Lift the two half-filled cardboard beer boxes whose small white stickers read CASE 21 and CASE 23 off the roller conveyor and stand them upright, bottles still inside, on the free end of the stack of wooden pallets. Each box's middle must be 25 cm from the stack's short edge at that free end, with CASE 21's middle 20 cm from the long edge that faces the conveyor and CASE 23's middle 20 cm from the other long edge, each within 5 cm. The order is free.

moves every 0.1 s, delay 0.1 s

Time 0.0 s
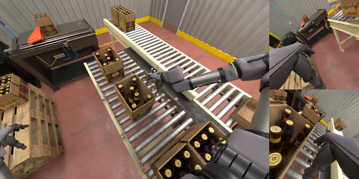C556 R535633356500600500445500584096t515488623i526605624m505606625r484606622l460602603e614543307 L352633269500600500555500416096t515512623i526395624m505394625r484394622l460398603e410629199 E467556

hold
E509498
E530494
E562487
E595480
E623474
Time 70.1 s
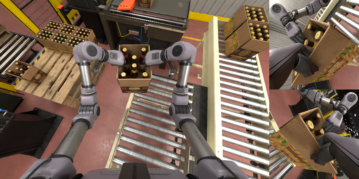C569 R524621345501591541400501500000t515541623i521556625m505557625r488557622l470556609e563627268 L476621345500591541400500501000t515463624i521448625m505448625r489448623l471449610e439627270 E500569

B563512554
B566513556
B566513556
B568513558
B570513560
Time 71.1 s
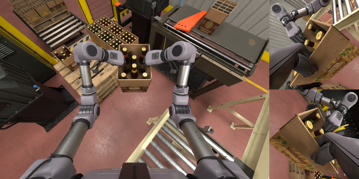C569 R524621345501591541400501500000t515541623i521556625m505557625r488557622l470556609e564627266 L476621345500591542400500501000t515463624i521448625m505448625r489448623l471449610e440627269 E500569

B574515563
B571514560
B572514561
B572514561
B569513558
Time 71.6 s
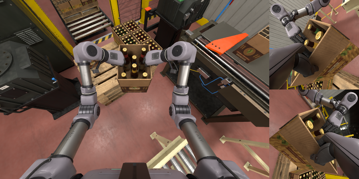C569 R524621345501591542400501500000t515541623i521556625m505557625r488557622l470556609e564627266 L476621345500591542400500501000t515463624i521448625m505448625r489448623l471449610e440627269 E500569

B567513557
B565513556
B564512555
B561511552
R501491501 B560511551
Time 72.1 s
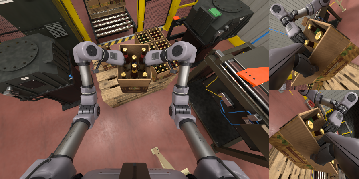C569 R524621345500591541400501500000t515541623i521556625m505557625r488557622l470556609e564627267 L475621345500591542400500501000t515463624i521448625m505448625r489448623l471449610e439627270 E500569

B558511549
B554510545
B551509543
B547508540
B544507538
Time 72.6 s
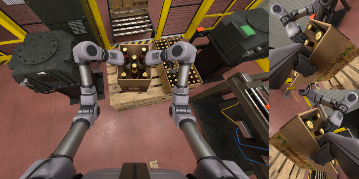C569 R524621345501591542400501500000t515541623i521556625m505557625r488557622l470556609e563627268 L476621345500591542400500501000t515463624i521448625m505448625r489448623l471449610e439627270 E500569

B540507534
B537506531
B533505528
B529504525
B525504521
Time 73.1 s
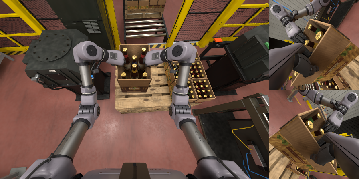C569 R524621345500591542400501500000t515541623i521556625m505557625r488557622l470556609e563627270 L476621345500591542400500501000t515463624i521448625m505448625r489448623l471449610e438627271 E500569

B521504517
B516503513
B511501510
B507500506
hold
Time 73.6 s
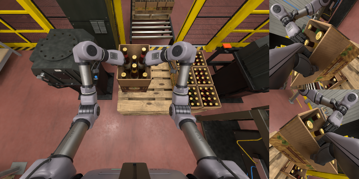C569 R524621345500591541400500500000t515541623i521556625m505557625r488557622l470556609e562627271 L476621345500591542400500501000t515463624i521448625m505448625r489448623l471449610e438627272 E500569

hold
hold
hold
hold
R500495501500500500500 L500494501500500500500
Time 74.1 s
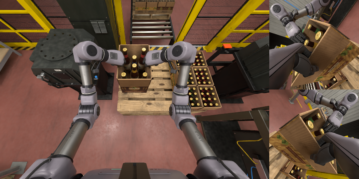C569 R524621345500591541400500500000t515541623i521556625m505557625r488557622l470556609e562627272 L476621345500591542400500501000t515463624i521448625m505448625r489448623l471449610e438627272 E500569

R500497501e500501502 L500497501e500501502
R500498502e500505502 L500499502e500505502
R500500502e501508502 L500501502e499508502
R500502502e501511502 L500503502e499511502
R500506502e501514502 L500507502e499514502
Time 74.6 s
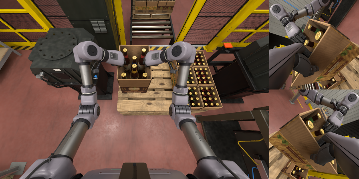C569 R524622345501592540400501500000t515541623i521556625m505557625r488557622l470556609e562626272 L476622345500591541400499502000t515463624i521448625m505448625r489448623l471449610e438626272 E500569

R500510502e501517502 L500511502e499518502
R500512502e501519502 L500513502e499520501
R500515502e501521501 L500515502e499521500
R500517502e501522499 L500518502e499522499
R500515502e501520500 L500517502e499521499
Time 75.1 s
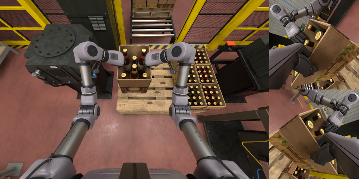C569 R524623345501592540400501500000t515541623i521556625m505557625r488557622l470556609e562626272 L476623345500591541400499502000t515463624i521448625m505448625r489448623l471449610e438626272 E500569

R500512503e501519501 L500513502e499519501
R500510503e501518502 L500510502e499518502
R500510502e501518502 L500510502e499518502
R500510502e501518502 L500511502e499518502
R500510502e501518503 L500511502e499518502
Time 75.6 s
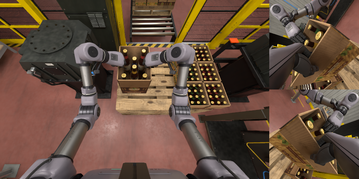C569 R524624345501592540400501500000t515541623i521556625m505557625r488557622l470556609e562627271 L476624345500591541400499502000t515463624i521448625m505448625r489448623l471449610e438626271 E500569

R500510503e501518502 L500511502e499518502
R500510503e501518502 L500511503e499518502
R500510502e501518502 L500511503e499518502
R500510502e501519502 L500511503e499519502
R500512502e501519502 L500513502e499520501
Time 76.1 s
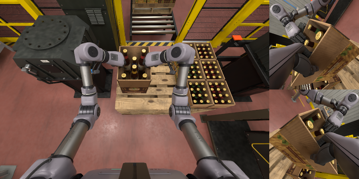C569 R524624345501592540400501500000t515541623i521556625m505557625r488557622l470556609e562627271 L476624345500591541400499502000t515463624i521448625m505448625r489448623l471449610e438626271 E500569

R500511503e501518502 L500512502e499519501
R500511503e501518502 L500511502e499518502
R500510503e501518502 L500510503e499518502
R500509503e501518502 L500510503e499518502
R500510502e501518503 L500511502e499518502
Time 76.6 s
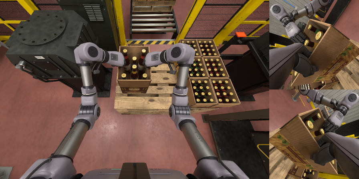C569 R524624345501592540400501500000t515541623i521556625m505557625r488557622l470556609e562627271 L476624345500591541400499502000t515463624i521448625m505448625r489448623l471449610e438626271 E500569

R500510502e501518502 L500511502e499518502
R500510502e501518502 L500511502e499518502
R500511503e501518502 L500512503e499518501
R500511503e501518502 L500511503e499518502
R500510503e500518502 L500511502e499518502
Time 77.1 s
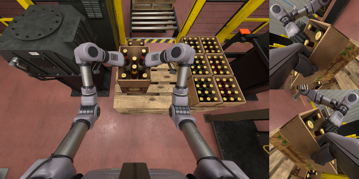C569 R524624345501592540400501500000t515541623i521556625m505557625r488557622l470556609e562627271 L476624345500591541400499502000t515463624i521448625m505448625r489448623l471449610e438627271 E500569

R500509503e500517503 L500510502e499518502
R500510503e501518502 L500511503e499518502
R500512502e501519502 L500512503e499519502
R500512502e501519502 L500512503e499519502
R500511503e501519502 L500512502e499519502
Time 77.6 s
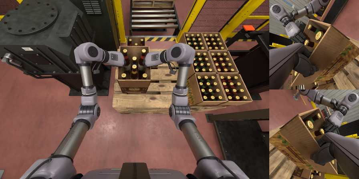C569 R524624345501592540400501500000t515541623i521556625m505557625r488557622l470556609e562627271 L476624345500591541400499502000t515463624i521448625m505448625r489448623l471449610e438626271 E500569

R500510503e501518503 L500511502e499519502
R500511503e501519502 L500512503e499519502
R500510503e500518502 L500511503e499518502
R500510503e501518502 L500511503e499518502
R500511503e501519502 L500512503e499519501
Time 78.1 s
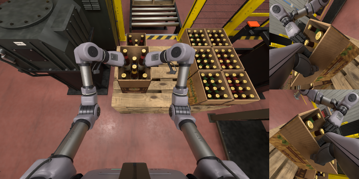C569 R524624345501592540400501500000t515541623i521556625m505557625r488557622l470556609e562627271 L476623345500591541400499502000t515463624i521448625m505448625r489448623l471449610e438626271 E500569

R500511503e501519502 L500512503e499519502
R500511503e501519502 L500512502e499519502
R500510503e500518502 L500511503e499519502
R500510503e501518503 L500510503e499518502
R500506503e500516504 L500507503e499516504
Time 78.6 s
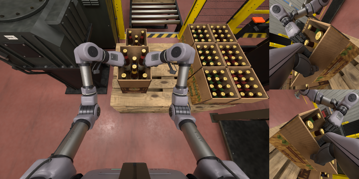C569 R524624345501592540400501500000t515541623i521556625m505557625r488557622l470556609e562627271 L476623345500591541400499502000t515463624i521448625m505448625r489448623l471449610e438626271 E500569

R500503503e501514505 L500504503e499514504
R500499503e501509504 L500500503e499509503
R500497503 L500497503
L500495503
hold
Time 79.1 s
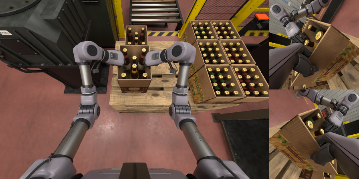C569 R524622345501592540400501500000t515541623i521556625m505557625r488557622l470556609e562627272 L476622345500591541400499502000t515463624i521448625m505448625r489448623l471449610e438627272 E500569

hold
hold
R500492503 L500492503
R500493503 L500493503
R501496503 L501497503
R503500503 L503501502
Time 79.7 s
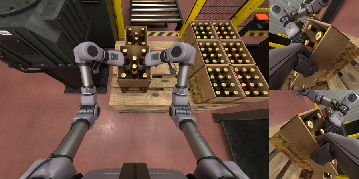C569 R524623345501592540400501500000t515541623i521556625m505557625r488557622l470556609e562627272 L476623345500591541400499502000t515463624i521448625m505448625r489448623l471449610e438627272 E500569

R504505502 L504506501
R505509501 L505510501
R505512501 L505513501
R505513502 L505514501
R504513503 L504514502
